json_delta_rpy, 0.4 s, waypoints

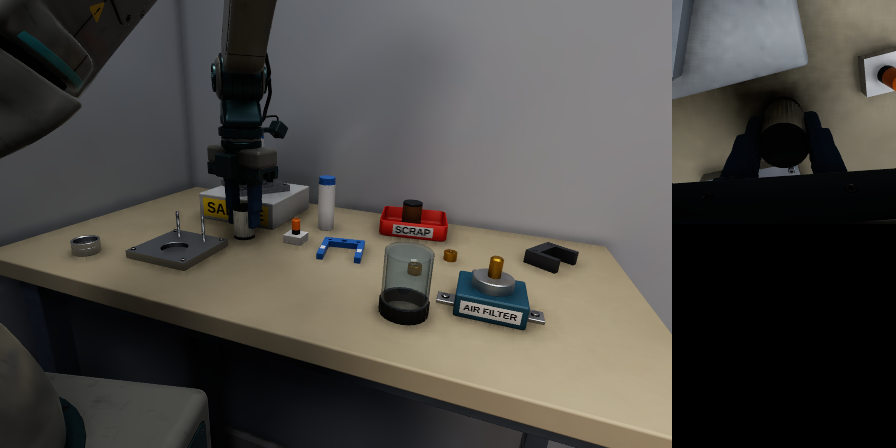R 544 -37 893, -1 -1 -100, -41 -91 1, 33. Camera -85 -248 1109, 94 8 -32, 10 -99 4

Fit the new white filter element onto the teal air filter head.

{"arm": {"position": {"x": 0.0, "y": -0.3, "z": 26.9}, "rotation": {"roll": 0.0, "pitch": 0.0, "yaw": -1.9}, "grip": 0.21}}
